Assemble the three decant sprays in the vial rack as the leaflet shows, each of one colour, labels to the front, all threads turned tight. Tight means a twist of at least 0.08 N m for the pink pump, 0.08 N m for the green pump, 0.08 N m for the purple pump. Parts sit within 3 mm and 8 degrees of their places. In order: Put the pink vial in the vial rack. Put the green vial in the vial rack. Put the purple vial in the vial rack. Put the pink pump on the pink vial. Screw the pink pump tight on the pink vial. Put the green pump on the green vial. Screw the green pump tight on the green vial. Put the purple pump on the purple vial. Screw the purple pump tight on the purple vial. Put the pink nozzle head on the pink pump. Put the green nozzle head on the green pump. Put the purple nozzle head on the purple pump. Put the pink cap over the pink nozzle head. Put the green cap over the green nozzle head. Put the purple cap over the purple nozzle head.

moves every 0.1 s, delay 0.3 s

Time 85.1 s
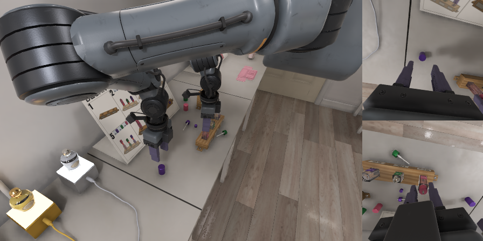C540 R526637405501600498484498401033e528540473 L483635365501600500547500588046e464523306

hold
R500497500
R500493500
R501489500e494485497
R502486500e492478495
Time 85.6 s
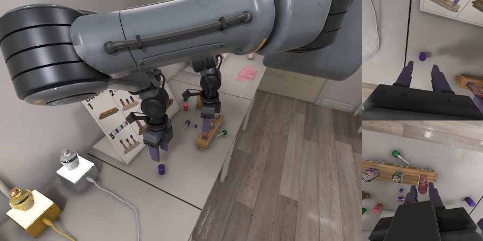C540 R526637405501600498484498401030e528540473 L483635365501600500547500588046e464523306

R502482501500499502500e494478498
R504480503500497503500e498484504
R508487505499495505500e501490509
R510496506498494507500e504497511
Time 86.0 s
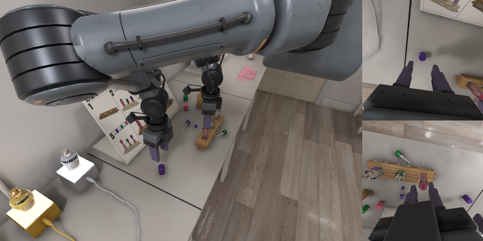C540 R526632405500600498485498401030e526534472 L483635365501600500547500588046e464523306

R511502507498494508500
R511505507498493508500
R512507507498493508500e510513513
R511507507499493508500e510515514
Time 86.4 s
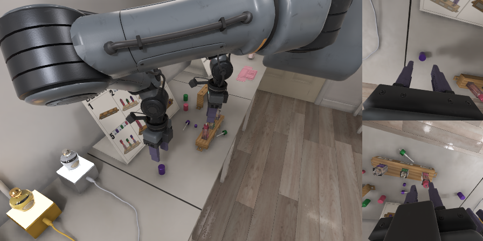C540 R530627407491600496493495400030e526529475 L483635366501600500547500588046e464523306

R512507507499493508500
R512507507498493508500
R511507507498493508500
R511507507498493508500
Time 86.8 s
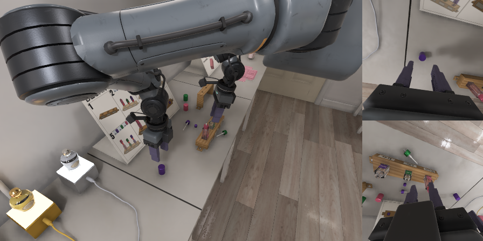C540 R535630410479598492504493400030e530534481 L483635365501600500547500588046e464523306

R512507506498493508500e525513528
R512507506498494508500e531513534
R511507506498495507500e527504529
R509505504498495506500e518497521
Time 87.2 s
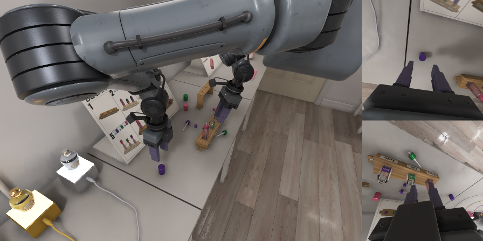C540 R540633413469594486516491402030e536538488 L483635365501600500547500588046e464523306

R507503503498495505500e517499517
R506502501497496504500e533513522
R505502503498496505500e554528526
R506503504499496505500e554529520
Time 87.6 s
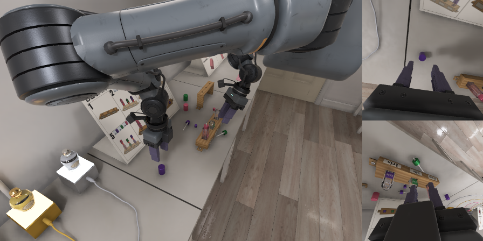C540 R545636415461590482525491404030e547541500 L483635365501600500547500588046e464523306

R505503505499496505500e544522511
R505504505498495507500e540518508
R509505507498494509500e541516507
R511506507498493509500e541512506
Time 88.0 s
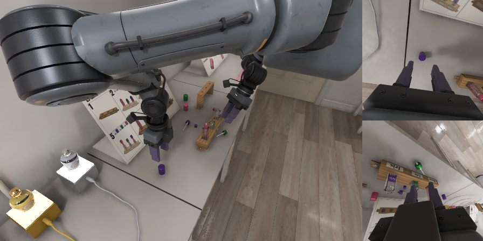C540 R548637417457588478531491405030e566550509 L483635366502600500547500588046e464523306

R511506507498493509500e538506506
R511506507498493509500e533502505
R512506506498493509500e529500504
R509509504498493509500e526502502
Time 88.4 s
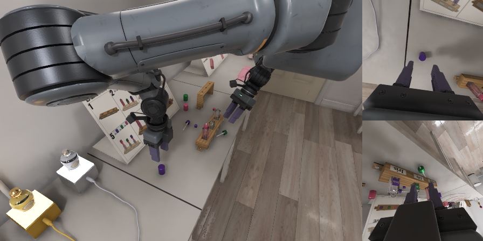C540 R552639420450582471540493409030e584557513 L483635365501600500547500588046e464523306

R505514502498494508500e521504499
R498517497499496505500e512509495
R490517493499498502500e505512492
R488515492e503513492
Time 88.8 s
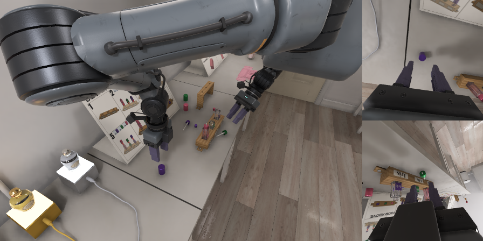C540 R557643422443573464550497414030e597557514 L483635366501600500547500588046e464523306

R490512493e504511493
R493508495e504508494
R495506497e503505496
Re502503498
